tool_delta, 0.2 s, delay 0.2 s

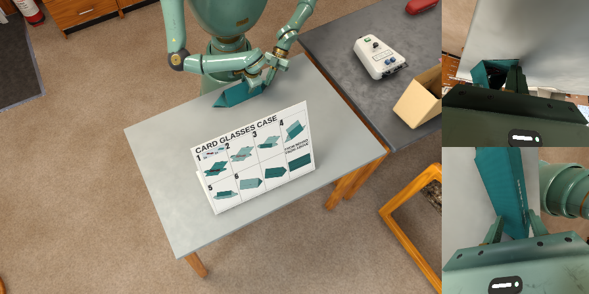R 48 1151 919, -11 97 21, -45 -24 86, 52. L 140 1184 956, -37 73 -57, 84 0 -55, 0. Base. Camera 1201, -5 88 47, 100 6 0

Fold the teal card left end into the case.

R517500498500500500500 L506500505500502500499 B500500500
